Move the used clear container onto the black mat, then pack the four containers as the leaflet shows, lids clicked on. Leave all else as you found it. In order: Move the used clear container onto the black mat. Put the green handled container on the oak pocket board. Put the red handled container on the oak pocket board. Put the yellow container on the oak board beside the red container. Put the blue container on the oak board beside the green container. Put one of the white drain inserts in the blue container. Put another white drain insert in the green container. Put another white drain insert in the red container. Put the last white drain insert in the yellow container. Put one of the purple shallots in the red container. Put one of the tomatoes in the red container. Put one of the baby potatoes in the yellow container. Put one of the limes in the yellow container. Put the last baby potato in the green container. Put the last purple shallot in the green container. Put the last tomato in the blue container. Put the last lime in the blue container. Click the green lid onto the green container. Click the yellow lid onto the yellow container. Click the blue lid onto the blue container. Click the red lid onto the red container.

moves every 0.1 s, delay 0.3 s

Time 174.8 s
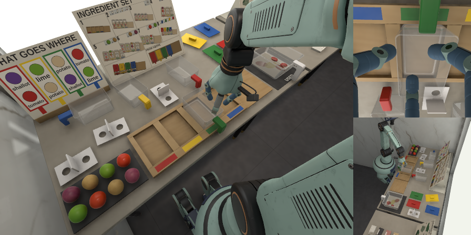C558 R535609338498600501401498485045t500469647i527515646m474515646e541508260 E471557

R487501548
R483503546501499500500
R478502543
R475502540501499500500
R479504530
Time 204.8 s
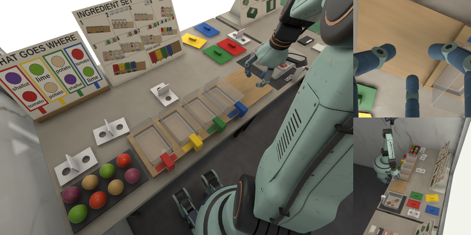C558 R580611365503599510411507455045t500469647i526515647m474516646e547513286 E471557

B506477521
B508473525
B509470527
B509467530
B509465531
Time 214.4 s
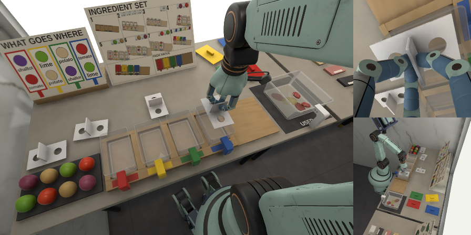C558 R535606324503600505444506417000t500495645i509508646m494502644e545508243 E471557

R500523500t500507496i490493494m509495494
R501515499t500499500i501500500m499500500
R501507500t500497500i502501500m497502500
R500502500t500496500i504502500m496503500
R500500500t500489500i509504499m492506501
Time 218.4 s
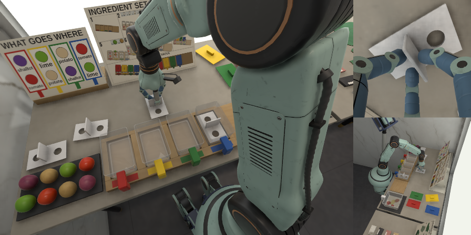C558 R480626351500600500434500425014t500486647i513508647m486508647e524519291 E471557

Rt500502500i499500500m505497500
Rt500500499i500500499m505497500
Rm506497499
Rt500514493i483489490m514493491
Rt500524486i470482478m526486478
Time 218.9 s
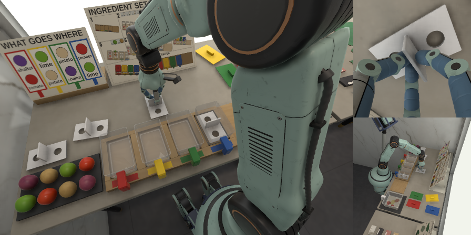C558 R480626351500600500434500424006t500490648i512507648m492504648e524519291 E471557

Rt500531479i462478466m533482466
R500498500
R500488500m532482468
R499475500
R499462500
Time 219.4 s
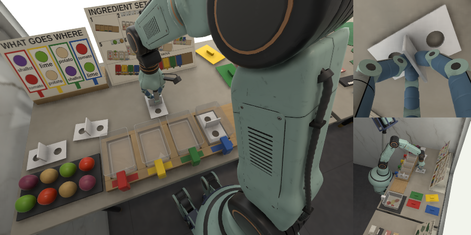C558 R480626351500600500434500425000t500494646i510506647m495503646e524519291 E471557

R499456500
R500462499
R501475499
R501487500
hold
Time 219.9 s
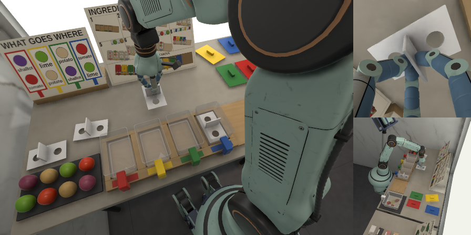C558 R479607351500600500434500425000t500494646i510506647m495503646e528515285 E471557

hold
hold
R504499490
R509497477
R515497465
R519498458
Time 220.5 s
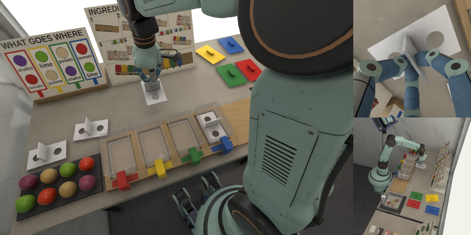C558 R480604350500600500434500425000t500494646i510506647m495502646e530514283 E471557

R524499456499499500500
R528499459
R533499464498500499500
R536500469
R533506475498500499500
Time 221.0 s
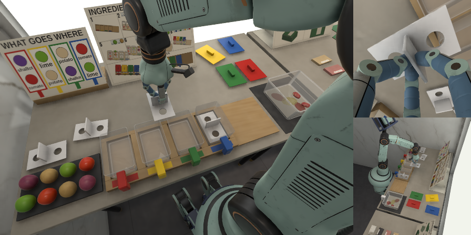C558 R490603330499600500435500424000t500494646i510506647m495502646e544508265 E471557

R527513480
R516523489
R506530496
R501531500
R500529501t500521486i471483477m526486478
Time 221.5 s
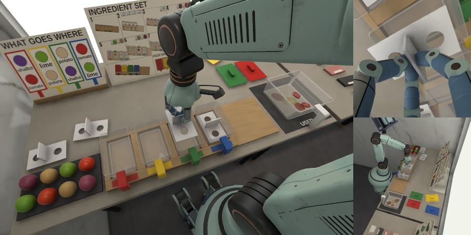C558 R507607315500600498435499424000t500494646i510506647m495502646e552508253 E471557

R500522500t500508496i489493494m510495494
R500515499t500499500i501500500m499500500
R500507499t500497500i502501500m497501500
Rt500495499i503502499m496502499
Rt500489500i509505499m490506500
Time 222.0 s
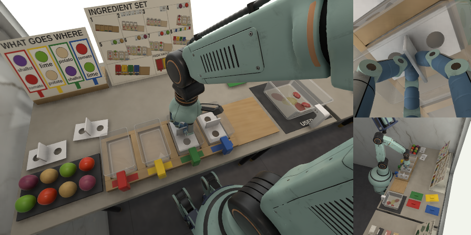C558 R507622315501600497435499424001t500494646i511507647m494503646e547508259 E471557

Rt500488501i510506499
Rt500492501i505502500m492505501
Ri500499500
R500498500t500499500
R499487500i498499500
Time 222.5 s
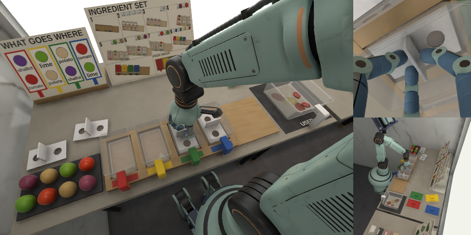C558 R507623314501600498435499424024t500481646i520512646m485508646e547508260 E471557

R496475499500502500500t500499500m499501500
R483470494500507500500
R467471489500513500500t500499500i501501500
R456480485500518499500
R450490483500520500500t500499500m499501500
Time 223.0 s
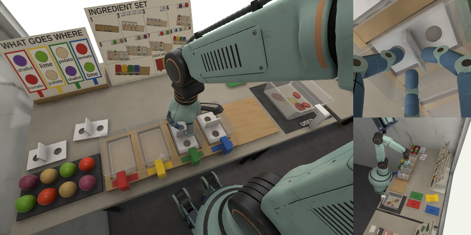C558 R506616314500600498433499426026t500479647i518510647m482510647e551508256 E471557

R448497482500520501500
R448499481499521500500t500499500m499501500
R448500483499521500500t500499500i501500500
R446500485500521501500t500499500i501501500m499501500
R446500487500521501500t500499500
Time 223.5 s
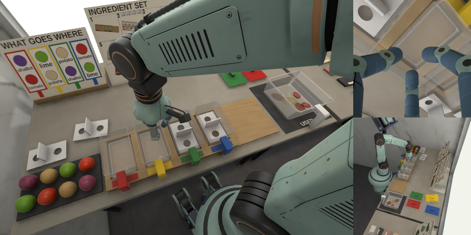C558 R481608305501600499412501453029t500478647i519511647m481511647e545508266 E471557

R447500489500521501500t500499500i501501500m499501500
R447501492500520501500t500499500
R446502494500520501500t500499500i501500500m499500500
R445502496500521501500t500499500m499500500
R444502497500521501500t500499500i501500500
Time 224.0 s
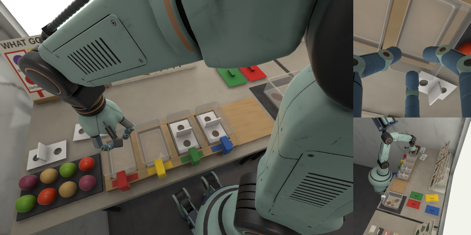C558 R452607298501600499400501491031t500476647i520512647m480512647e525513274 E471557

R446501499500520501500t500499500
R447501500500519501500t500499500i501501500m499501500
R447503501501519501500t500499500i501501500
R446504501501520501500t500499500i501501500m499501500
R446506501500520501500t500499500
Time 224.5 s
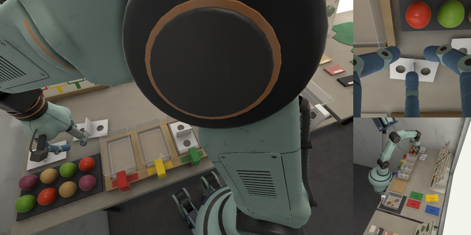C558 R422607297501600499404502529034t500475647i521512647m479512647e501524278 E471557

R449509501500518501500
R462514501501513501500m499500500
R477516500501508501500
R490510500500504502500
hold
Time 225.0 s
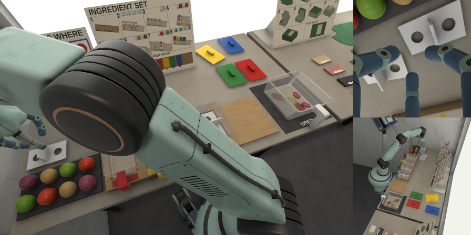C558 R394610297501600499420501560036t500474647i523513647m478513647e477546278 E471557

hold
hold
R500509500t500501499i498499499m502499499
R500517500t500505499i494496498m506497498
R499521500t500501500i499500500m501500500
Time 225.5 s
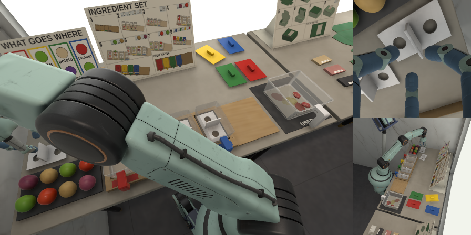C558 R390614297500600500423500564037t500474647i523513647m477513647e475549278 E471557

R499522500t500505498i493496497m507496497
R499520500t500503501i498499501m502499501
R500515500
R500509500t500502501i499499502m501499502
Rt500505500i497498500m503498500
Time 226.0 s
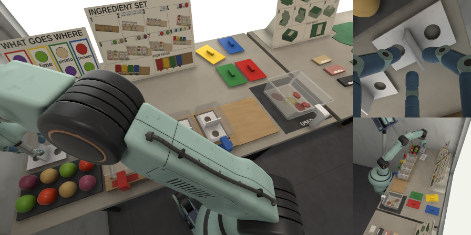C558 R390623297500600500423500564026t500478645i518510645m482511645e474550279 E471557

Rt500505500i496497500m504497500
Rt500505500i496497500m504497500
Rt500505500i496498500m504498500
Rt500505500i496498500m505498500
Rt500505500i495498500m505498500
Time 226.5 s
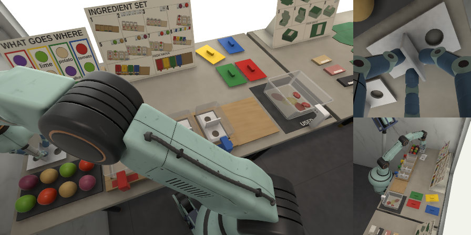C558 R390627297500600500423500564017t500484647i514508646m485508647e474551279 E471557

Rt500505500i495497500m504498500
Rt500499500i500500499m505497500
Rt500499499i500500499m505497499
Rm506497499
Rt500511495i486492493m512494492
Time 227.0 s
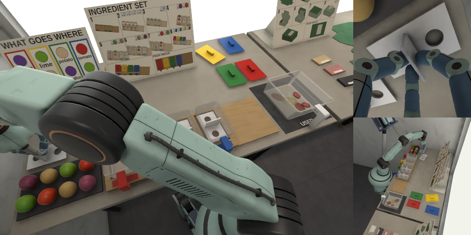C558 R390626297499600500423500564007t500489647i511506648m490506647e474551279 E471557

R500498500t500522488i473485481m524487480
R500487500t500529480i463479467m533482467
R500474500
R500462500
R500456500
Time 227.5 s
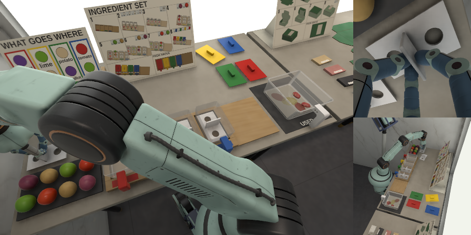C558 R390626297500600500423500564001t500493645i510506647m495502645e474550279 E471557

R500463500
R500474500500500499500
R500487500t500525482
R500496500
hold
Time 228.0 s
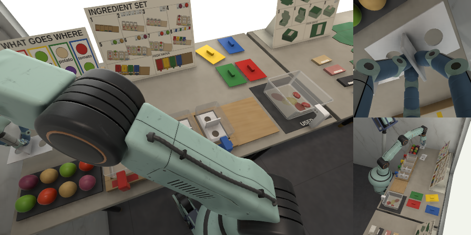C558 R390606297499600500423500564000t500494644i510505646m495502645e474549278 E471557

hold
R513500497500508500500
R527500492501517500500
R539499488501524500500
R545500485500528500500
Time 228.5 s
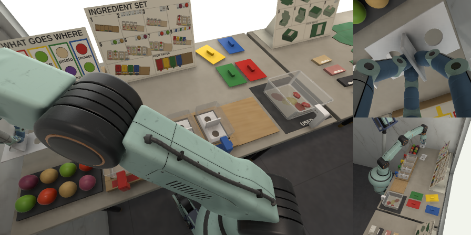C558 R392604297500600500427500568000t500494644i510505646m495502645e477546278 E471557

R547498485500530500500
R546497488500531500500
R546497491500531500500
R546498494500531499500
R544499498501531499500
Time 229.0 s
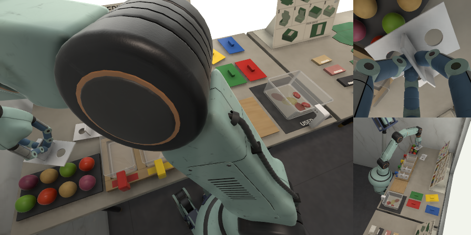C558 R415604290499600501471499596000t500494644i510505646m495502645e500524275 E471557

R543500502501531500500
R542500506500531500500
R540500510500531500500
R538502512501531500500
R535506511501528499500
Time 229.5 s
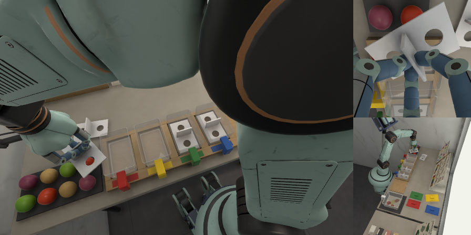C558 R440603289500600502530498595000t500494644i510506646m495502645e522514273 E471557

R523519508500518499500
R510533504
R501536500
R499534499501500500500t500520487i472484477m525486478
R499525500t500507496i489494494m510495494
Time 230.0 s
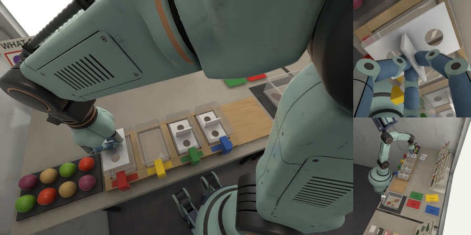C558 R455612294501600503565497576000t500494644i510506646m495502645e530511272 E471557

R500517500t500499500i501500500m499500500
R500508500t500497500i503501500m497502500
R500503500t500495500i504502500m496502500
Rt500490500i508505499m490506500
Rt500488501m490507501
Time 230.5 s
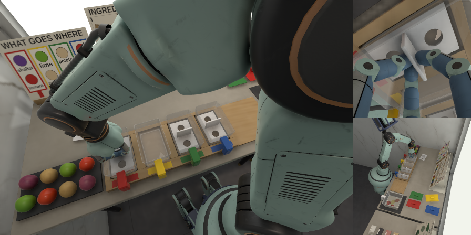C558 R455624294501600504565497576004t500491645i512507647m493503646e524513274 E471557

Rt500492501i504502500
Rt500497501
R500498500i499500500m497503501
R499487501499498500500t500498501i499500500m497503501
R496476502499495500500t500498501i500501500m496504501
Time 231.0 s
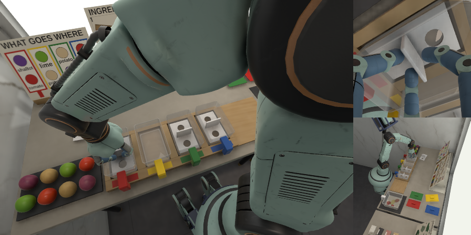C558 R455624294501600504565497576024t500480646i519511646m484508646e524513274 E471557

R490473503500486500500m498501500
R484476504500477499500t500498500i501501500
R482485505499473499500
R481494506499472499500t500498500i502501500m499500500
R480499509499472500500
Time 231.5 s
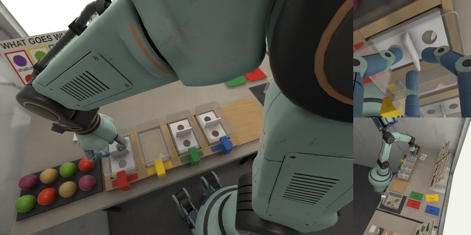C558 R450613295501600503547497588028t500478647i519511647m480511647e526513274 E471557

R479501512499472500500m498501500
R478501517499472500500t500499500i501500500m499501500
R477501520500472500500t500498500i502501500m498501500
R475500525500471500500m499501500
R474499529499471500500t500498500i502501500m498501500
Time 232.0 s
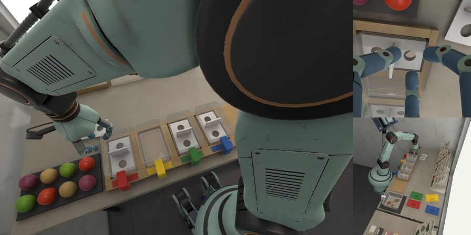C558 R439611301500600501496499600032t500476647i521512647m479512646e516517277 E471557

R472501531499472500500
R473503531500474501500
R478506525500479501500
R486507517500486501500
R493505508501493500500
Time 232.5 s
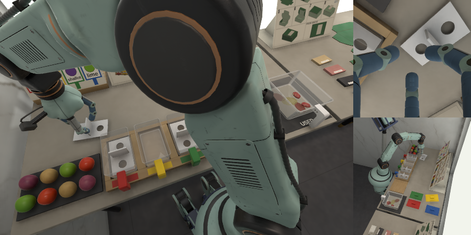C558 R425612317500600500445501584037t500474647i523513647m477513647e502526285 E471557

hold
R500500500
R501500500500500501500
hold
hold
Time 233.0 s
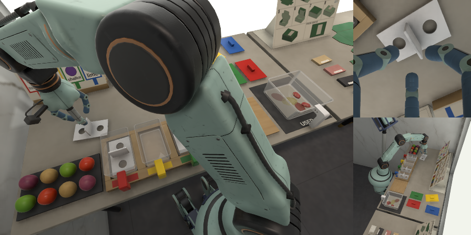C558 R421614321500600500434500575037t500474647i523513647m477513647e498530287 E471557

R499507500t500501500i499499500m501500500
R499516500t500505498i495497498m505497498
R500521500t500502500i498499500m502499500
R500522499t500506498i493496497m507496497
R500519499t500502501i498499501m502499501
